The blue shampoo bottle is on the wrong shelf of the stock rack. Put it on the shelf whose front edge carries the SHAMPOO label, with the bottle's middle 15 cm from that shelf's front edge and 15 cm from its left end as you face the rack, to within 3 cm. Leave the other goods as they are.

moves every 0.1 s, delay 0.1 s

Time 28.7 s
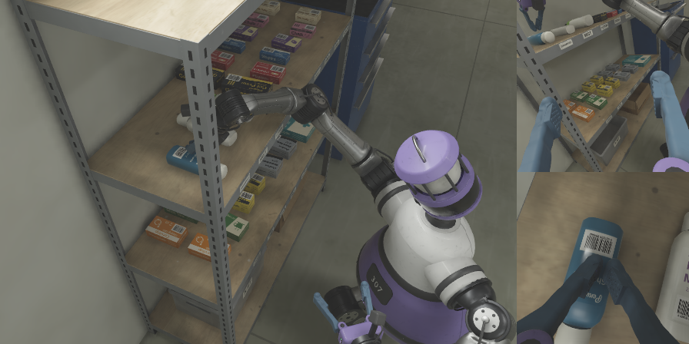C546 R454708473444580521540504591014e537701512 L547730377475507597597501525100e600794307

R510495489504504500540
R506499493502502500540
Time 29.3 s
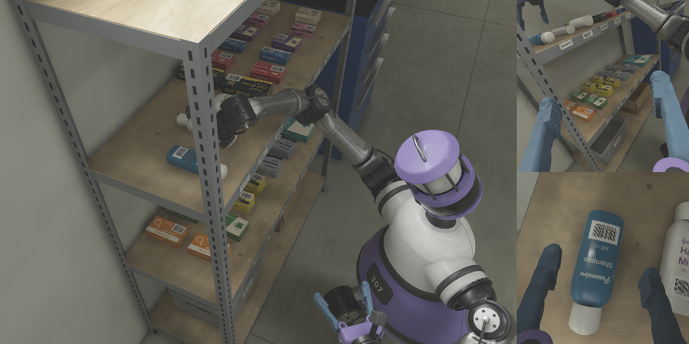C546 R458706469445579527544500590088e538698507 L547730377475507597597501525100e600794307

hold
hold
hold
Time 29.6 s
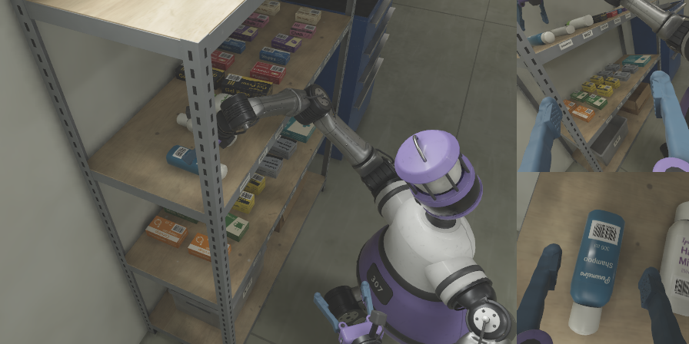C546 R458706469445579527544500590088e538698507 L547730377475507597597501525100e600794307

R496508501
R493517501
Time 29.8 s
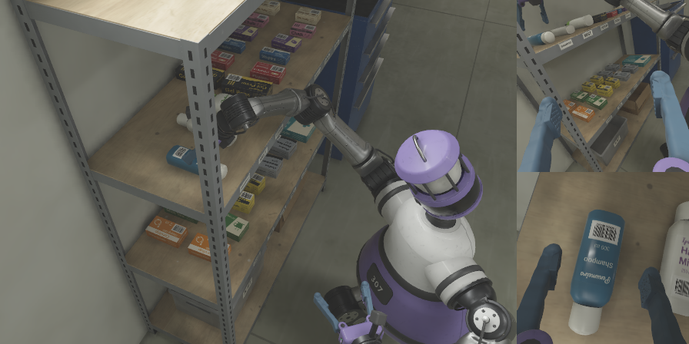C546 R458706469445579527544500590088e538698507 L547730377475507597597501525100e600794307

R492522502
R493522502
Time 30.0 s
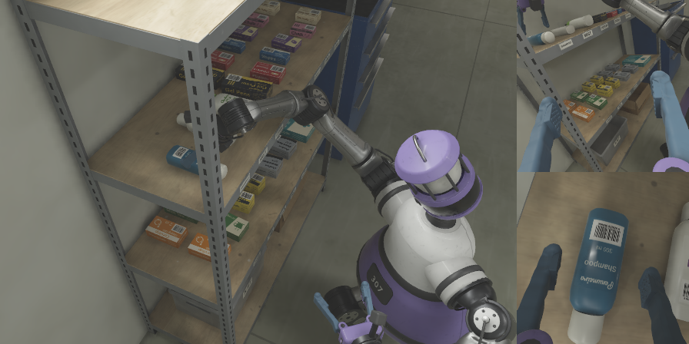C546 R456711470445579527544500590088e537699508 L547730377475507597597501525100e600794307

R495521501
R496519501
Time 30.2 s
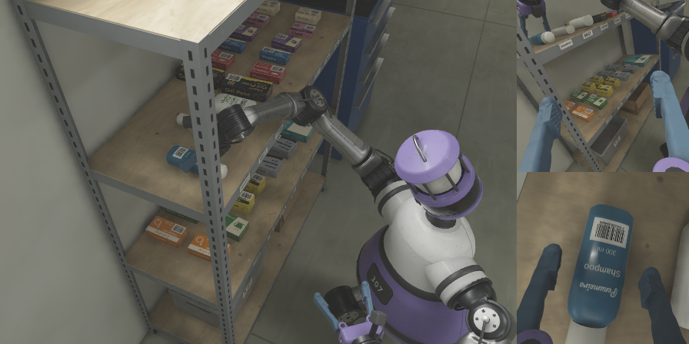C546 R455715470445579527544500590088e536701510 L547730377475507597597501525100e600794307

R498514501
R499511500
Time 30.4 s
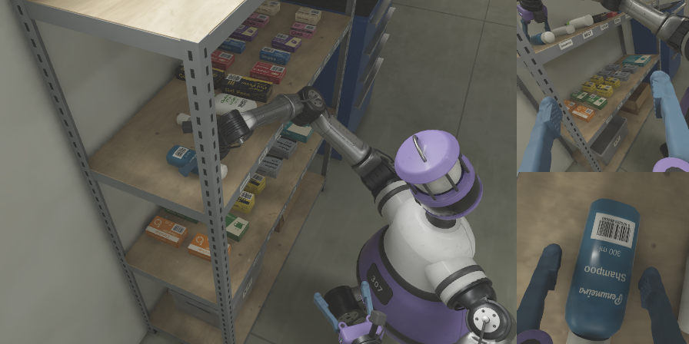C546 R454719470445579527544500590088e535703511 L547730377475507597597501525100e600794307

R499506500
hold
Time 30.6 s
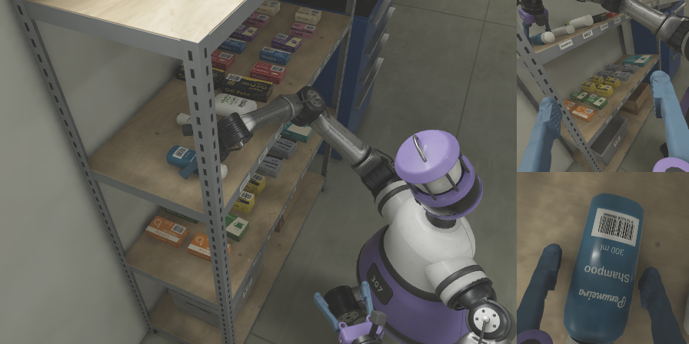C546 R454721470445579527544500590088e535703512 L547730377475507597597501525100e600794307

R500500500
R500500500500500500460
R500500500500500500460
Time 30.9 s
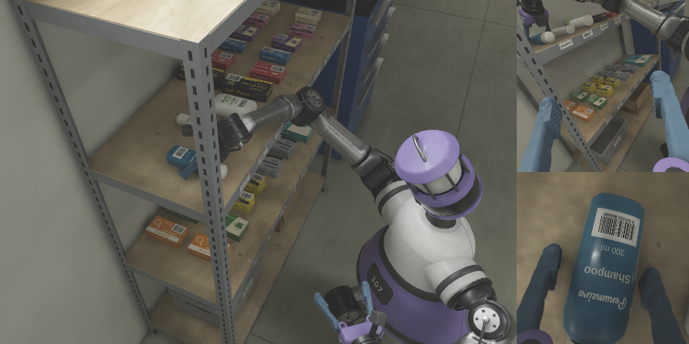C546 R454721470445579527544500590088e534704512 L547730377475507597597501525100e600794307

R500500500500500500460
R500500500500500500460
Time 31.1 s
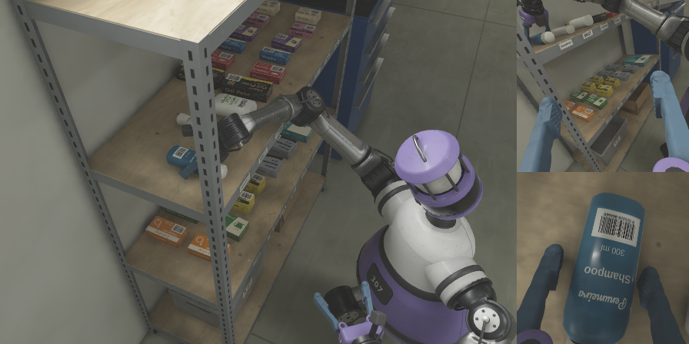C546 R454722470445579527544500590076e534704512 L547730377475507597597501525100e600794307

R500500500500500500490
R500500500500500500490
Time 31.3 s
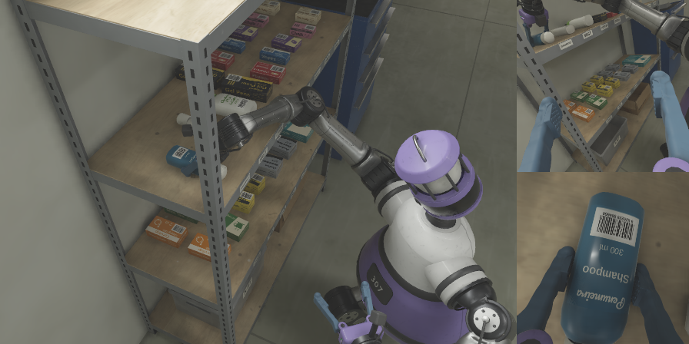C546 R454721470445579527544500590062e534704512 L547730377475507597597501525100e600794307

R500497500500500500490
R500492501
R499487504
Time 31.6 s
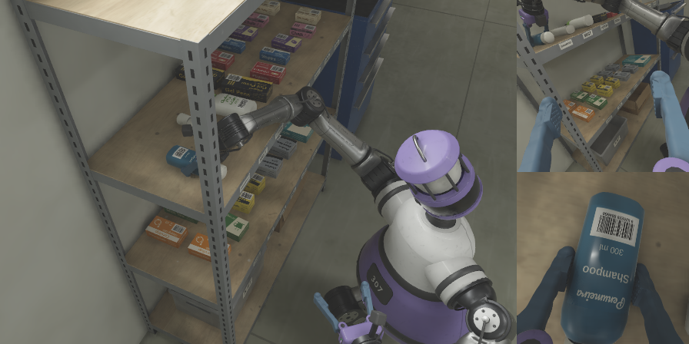C546 R454721470445579527544500590061e534704512 L547730377475507597597501525100e600794307

R498486509500499500500
R497489512
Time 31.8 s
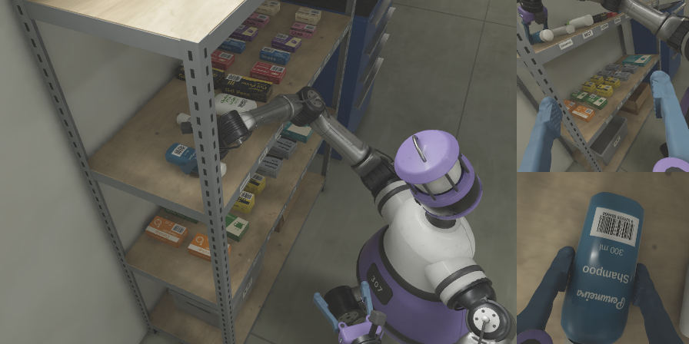C546 R453719471445579527544500590061e535703512 L547730377475507597597501525100e600794307

R497494511
R498497508
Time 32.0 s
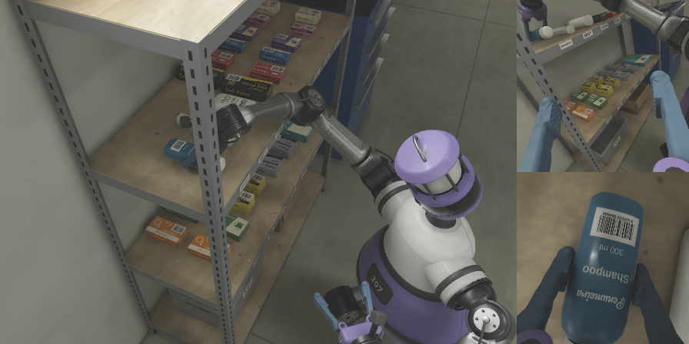C546 R453717474445579526543500590061e535703512 L547730377475507597597501525100e600794307

hold
hold
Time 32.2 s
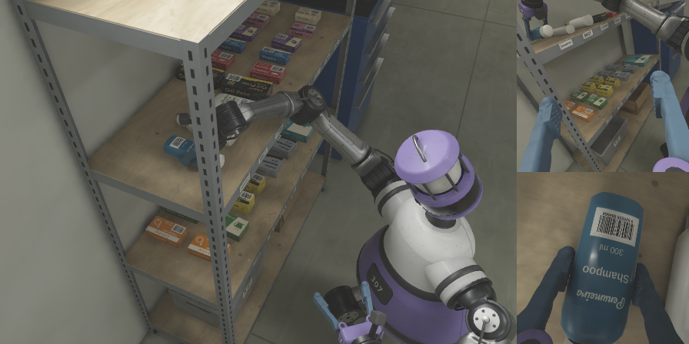C546 R452716476445579527543500590061e535703513 L547730377475507597597501525100e600794307

hold
hold
R500506500
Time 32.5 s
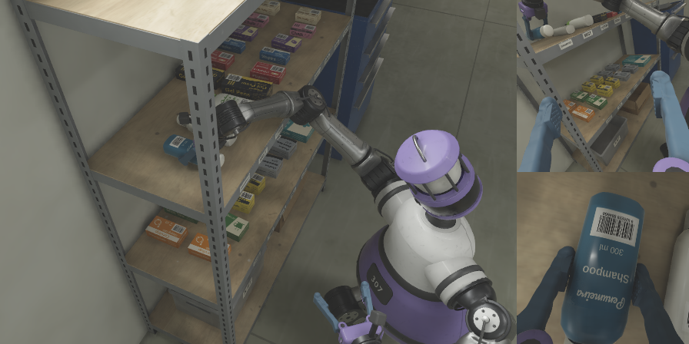C546 R452716476445579527543500590061e535703513 L547730377475507597597501525100e600794307

R501512500500499500500
R501513500
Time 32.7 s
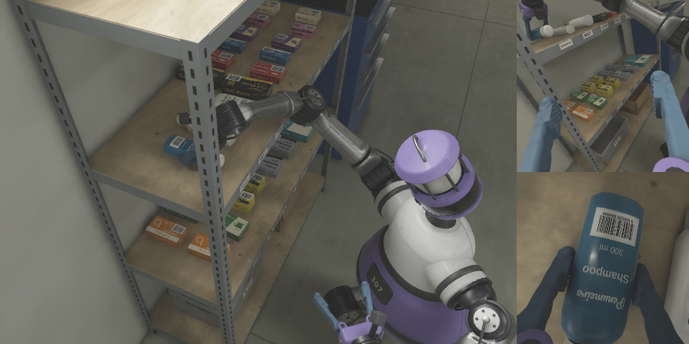C546 R452717476445579527543500590061e535703514 L547730377475507597597501525100e600794307

R501510500
R500505500
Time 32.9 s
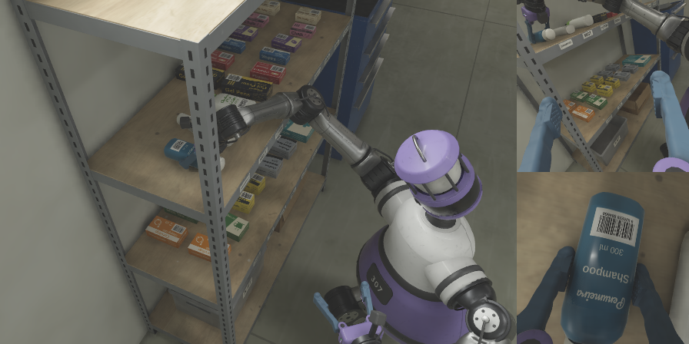C546 R452720476445579526543500590061e535705515 L547730377475507597597501525100e600794307

hold
hold
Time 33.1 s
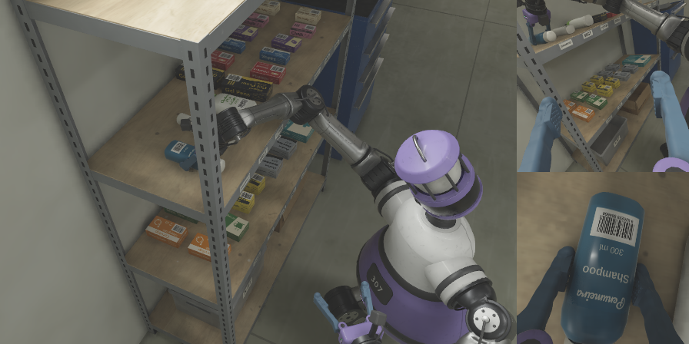C546 R452721476444579526543500591061e535705516 L547730377475507597597501525100e600794307

R500501500500500500532
hold
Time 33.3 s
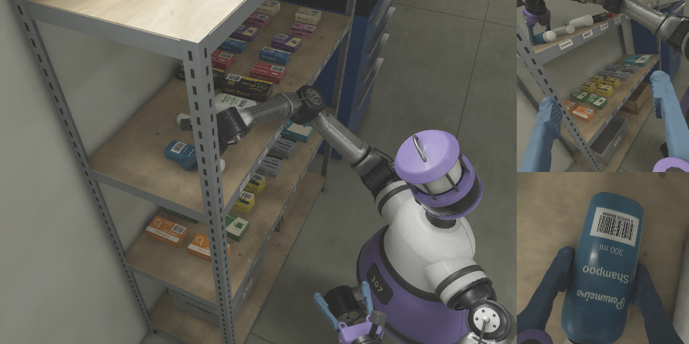C546 R452721476444579526543500590061e535705516 L547730377475507597597501525100e600794307

hold
hold
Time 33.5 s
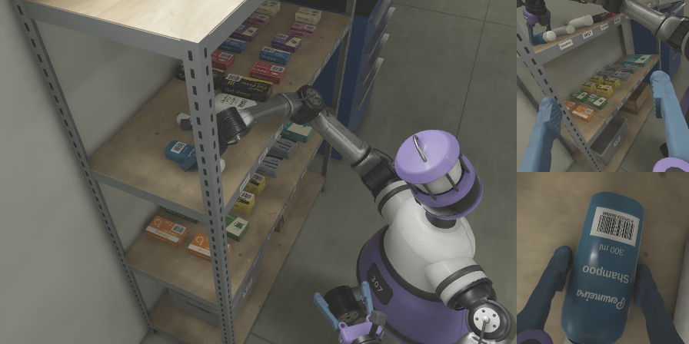C546 R452722476444579526543500591078e535705516 L547730377475507597597501525100e600794307

hold
hold
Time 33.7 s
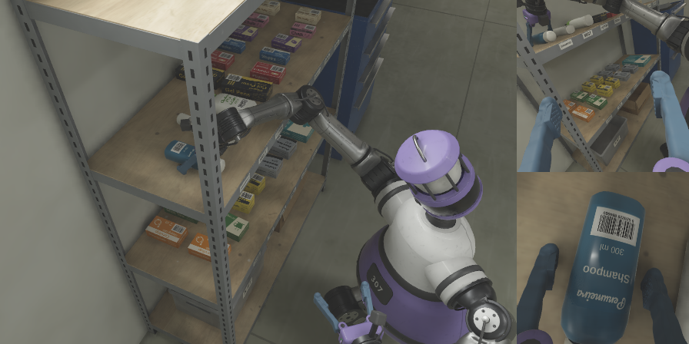C546 R452722476444579526543500591094e535705516 L547730377475507597597501525100e600794307

R502495500
R506485498
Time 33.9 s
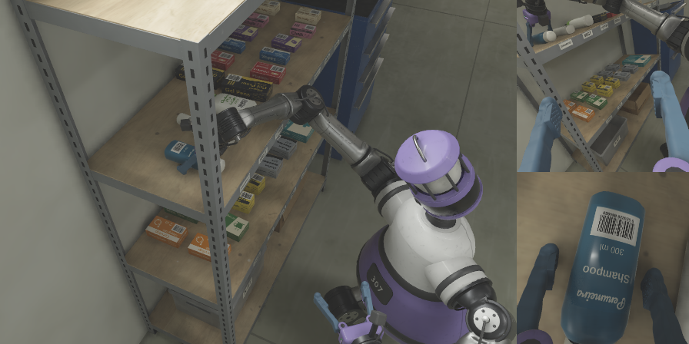C546 R452722476444579526543500590094e535705516 L547730377475507597597501525100e600794307

R511476495
R515470493
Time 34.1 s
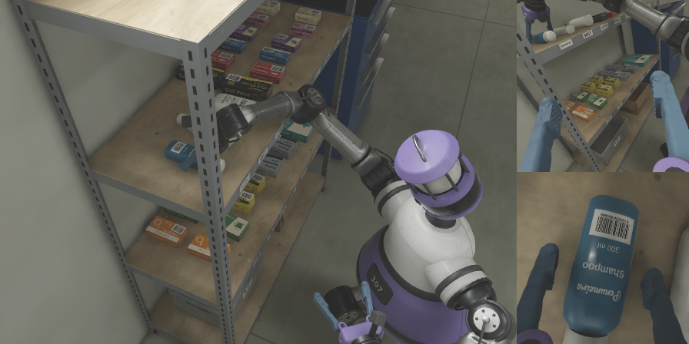C546 R454717476444579526543500590094e535704516 L547730377475507597597501525100e600794307

R520466492500500501500
R525463490500499501500
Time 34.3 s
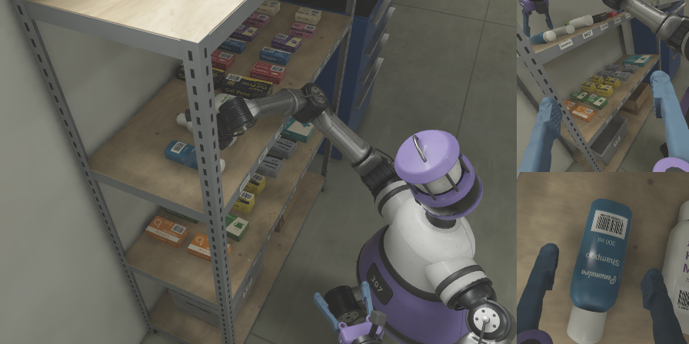C546 R457711474444579526543500591094e537701514 L547730377475507597597501525100e600794307

R528462489500498501500
R529465489500498502500
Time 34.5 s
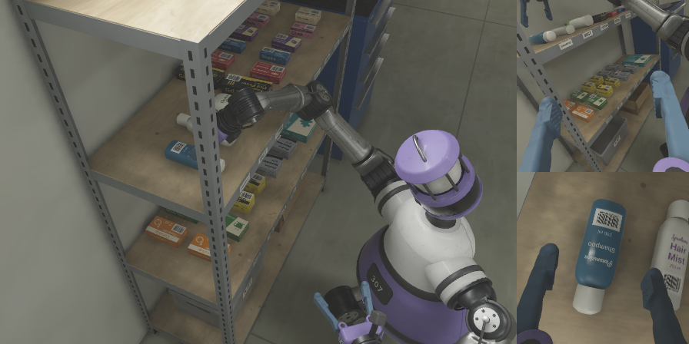C546 R463702472443578525541501591094e539698512 L547730377475507597597501525100e600794307

R527469490
R524474490500499501500
